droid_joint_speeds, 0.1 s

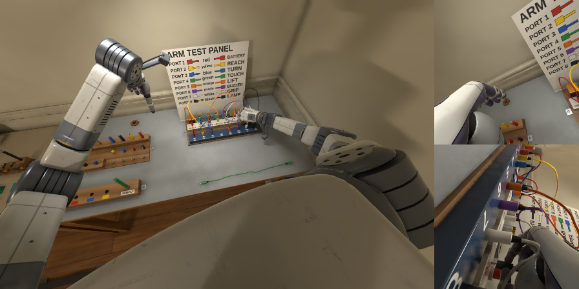R joints 23 50 -46 53 -3 27 -8, 627 -479 58, 81 -28 -51, 38 92 11, 1, tips 17 34 106, 18 57 108, 7 44 63, -10 43 57, -22 42 51. L joints 64 7 -53 88 25 -99 53, 624 -13 356, 0 0 -100, -100 0 0, 96, tips 15 12 123, 21 -106 124, 4 -106 125, -13 -107 122, -28 -104 102. Torso joints 843. Base. Camera 111 -32 741, 48 -25 -84, -46 -89 0

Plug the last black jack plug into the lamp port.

[-0.01, -0.02, 0.01, -0.03, 0.00, 0.02, -0.02, 1.00, 0.010, 0.070, -0.050, 0.015, -0.060, -0.050, 0.000, 0.000, 0.011, 0.000, 0.000, 0.000, 0.007, -0.010, 0.010, 0.00, 0.00, 0.00, 0.00, 0.00, 0.00, 0.00, 0.00, 0.000, 0.000, 0.000, 0.000, 0.000, 0.000, 0.000, 0.000, 0.000, 0.000, 0.000, 0.000, 0.000, 0.000, 0.000, 0.000, 0.000, 0.000, 0.00]
